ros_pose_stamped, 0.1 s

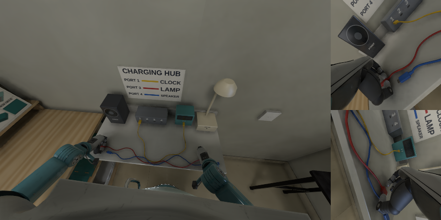R 316 -187 3, 14 -41 -90, 95 32 0, 15, tips 17 26 106, 17 68 108, 7 44 74. L 314 393 -5, 1 7 -100, -100 -1 -1, 0, tips 17 -35 106, 19 -56 106, 7 -45 63. Base. Camera 115 8 631, 63 7 -77, 11 -99 0
right_pose: {position: {x: 0.3158, y: -0.1868, z: 0.0028}, orientation: {x: 0.568, y: 0.792, z: -0.130, w: 0.183}}
right_gripper: {position: 0.0153}
right_thumb: {thumb_x: 0.0170, thumb_y: 0.0257, thumb_z: 0.1063}
right_index: {index_x: 0.0170, index_y: 0.0684, index_z: 0.1079}
right_middle: {middle_x: 0.0066, middle_y: 0.0437, middle_z: 0.0738}
left_pose: {position: {x: 0.3142, y: 0.3931, z: -0.0050}, orientation: {x: -0.710, y: 0.703, z: 0.020, w: 0.028}}
left_gripper: {position: 0.0002}
left_thumb: {thumb_x: 0.0173, thumb_y: -0.0353, thumb_z: 0.1056}
left_index: {index_x: 0.0188, index_y: -0.0561, index_z: 0.1064}
left_middle: {middle_x: 0.0065, middle_y: -0.0450, middle_z: 0.0630}
base: {forward: 0.0000, left: 0.0000, turn_left: 0.000}

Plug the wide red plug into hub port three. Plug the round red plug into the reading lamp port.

right_pose: {position: {x: 0.3156, y: -0.1857, z: -0.0029}, orientation: {x: 0.569, y: 0.792, z: -0.129, w: 0.183}}
right_gripper: {position: 0.0154}
right_thumb: {thumb_x: 0.0169, thumb_y: 0.0257, thumb_z: 0.1062}
right_index: {index_x: 0.0167, index_y: 0.0688, index_z: 0.1081}
right_middle: {middle_x: 0.0067, middle_y: 0.0433, middle_z: 0.0734}
left_pose: {position: {x: 0.3122, y: 0.3941, z: -0.0094}, orientation: {x: -0.710, y: 0.703, z: 0.024, w: 0.025}}
left_gripper: {position: 0.0005}
left_thumb: {thumb_x: 0.0183, thumb_y: -0.0395, thumb_z: 0.1044}
left_index: {index_x: 0.0192, index_y: -0.0515, index_z: 0.1054}
left_middle: {middle_x: 0.0065, middle_y: -0.0442, middle_z: 0.0636}
base: {forward: -0.0001, left: -0.0001, turn_left: 0.000}
